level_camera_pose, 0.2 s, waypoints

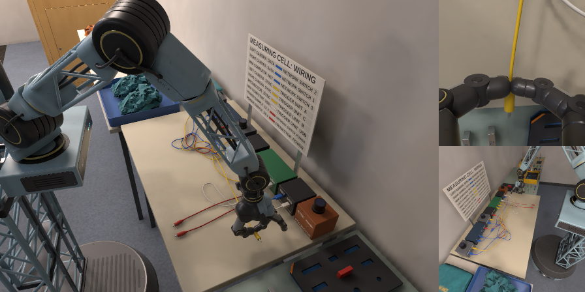R 124 853 631, 10 99 5, 91 -11 39, 0, tips 0 -13 158, 30 95 176, 0 7 161, -30 95 176. Base. Camera 909, 1 62 79, 100 -1 0
R531713408510599505591489539000t500500500i500500500m500500500r500500500 B500500500

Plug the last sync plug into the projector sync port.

R532713406510599505591489539000t500512492m500480486
